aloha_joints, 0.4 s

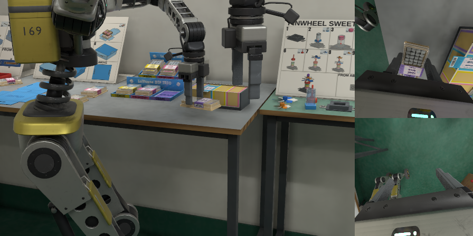R joints -15 118 9 106 114 -76 19, 379 -411 223, 0 0 -100, 0 -100 0, 110. L joints 96 40 -117 117 -97 67 36, 370 144 58, 1 0 -100, 66 75 0, 56. Torso joints 410. Base. Camera 127 -1309 435, 12 95 -29, 99 -13 -2
[1.677, 0.692, -2.040, 2.034, -1.686, 1.175, 0.631, 0.51, -0.269, 2.052, 0.162, 1.849, 1.990, -1.326, 0.330, 1.00, 0.410, 0.000, 0.000, 0.000]

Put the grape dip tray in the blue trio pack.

[1.838, 0.942, -2.018, 2.163, -1.571, 1.294, 0.102, 0.47, -0.271, 2.052, 0.161, 1.849, 1.989, -1.324, 0.331, 1.00, 0.410, 0.000, 0.000, 0.000]
